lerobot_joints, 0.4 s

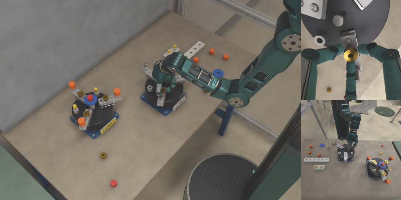R joints -8 9 106 -21 -80 -149, 480 21 139, 0 0 -100, -91 42 0, 31, tips 0 -24 153, 21 12 152, -21 12 153. Torso joints 810. Camera 120 824 1221, 28 -53 -80, -88 -47 1
{"j1.pos": -8.4, "j2.pos": 8.7, "j3.pos": 105.8, "j4.pos": -20.8, "j5.pos": -80.1, "j6.pos": -149.4, "grip.pos": 21, "thumb_x.pos": 0.0, "thumb_y.pos": -23.6, "thumb_z.pos": 152.6, "index_x.pos": 20.7, "index_y.pos": 12.0, "index_z.pos": 152.4, "middle_x.pos": -21.1, "middle_y.pos": 12.2, "middle_z.pos": 152.8, "t1.pos": 810.3}

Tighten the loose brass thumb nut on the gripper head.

{"j1.pos": -8.5, "j2.pos": 8.7, "j3.pos": 105.8, "j4.pos": -20.9, "j5.pos": -80.1, "j6.pos": -149.2, "grip.pos": 7, "thumb_x.pos": 0.0, "thumb_y.pos": -18.6, "thumb_z.pos": 152.6, "index_x.pos": 15.4, "index_y.pos": 8.7, "index_z.pos": 152.5, "middle_x.pos": -16.1, "middle_y.pos": 9.2, "middle_z.pos": 152.8, "t1.pos": 810.3}
